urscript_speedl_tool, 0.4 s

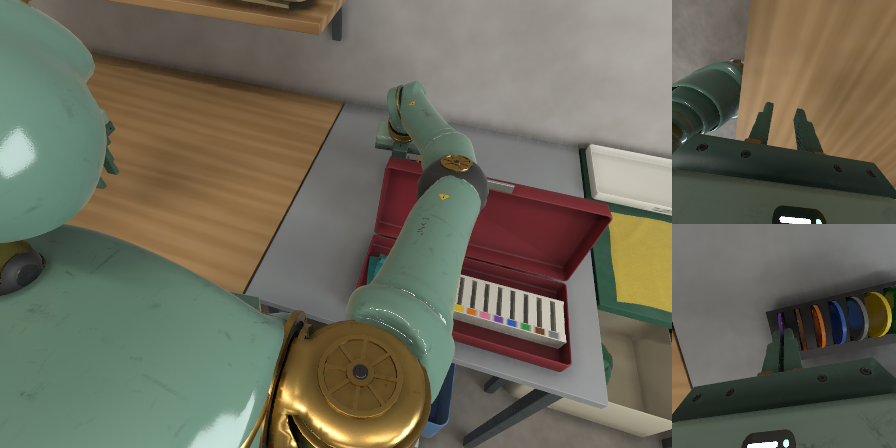R 157 626 700, 6 95 31, 98 0 -22, 3. L -449 529 541, 0 100 -1, 25 1 97, 30. Base. Camera 686, 1 78 62, 100 -1 0

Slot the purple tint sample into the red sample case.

speedl(in_tool([0.040, 0.000, -0.127, 0.00, 0.00, 0.00]), a=5) # right
rq_move(255) # right
speedl(in_tool([0.000, 0.000, 0.000, 0.00, 0.00, 0.00]), a=5) # left
rq_move(185) # left
set_base([0.000, 0.000, 0.000])
